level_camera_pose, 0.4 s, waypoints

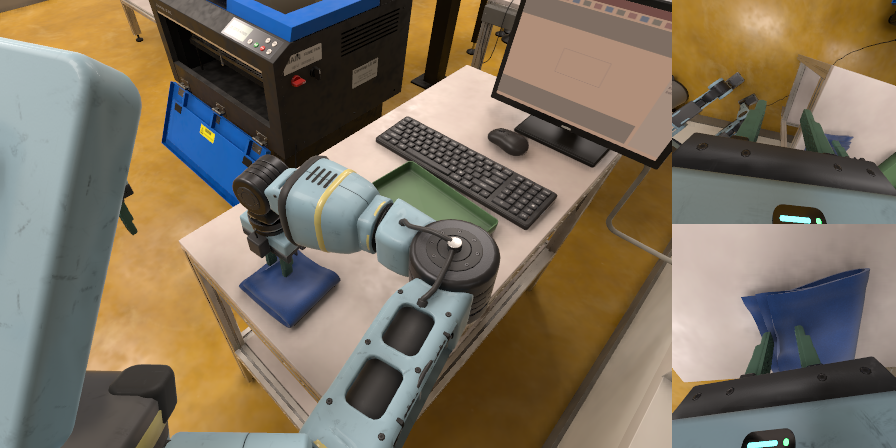R -113 630 451, 0 100 0, 78 0 -63, 31. L -365 502 414, -1 100 0, 68 0 73, 49. Camera 663, 0 75 66, 100 1 0
R472658363500600500578500437031 L409625354499600500568500573049

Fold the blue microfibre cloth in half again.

R472657363500600500578500437000 L409625354501600501568499573049
